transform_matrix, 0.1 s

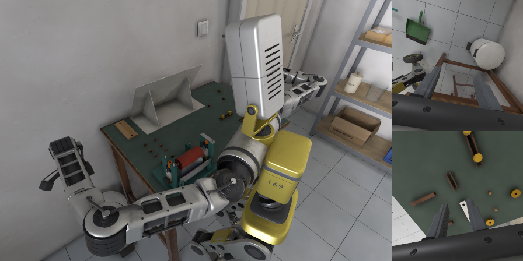R 214 -494 119, 0 1 -100, 85 -52 -1, 32. L 480 371 142, 1 0 -100, 95 -30 1, 60. Base. Camera -56 574 805, 37 -66 -65, -86 -50 2
right matrix: 0.523 0.852 -0.003 0.214 0.852 -0.523 0.010 -0.494 0.007 -0.008 -1.000 0.119; gripper: 0.032
left matrix: 0.297 0.955 0.007 0.480 0.955 -0.297 -0.001 0.371 0.001 0.007 -1.000 0.142; gripper: 0.060
base: 0.000 0.000 0.000

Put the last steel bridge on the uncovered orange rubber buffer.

right matrix: 0.387 0.922 0.001 0.195 0.922 -0.387 0.002 -0.542 0.002 0.000 -1.000 0.091
left matrix: 0.297 0.955 0.007 0.481 0.955 -0.297 0.000 0.371 0.002 0.006 -1.000 0.141
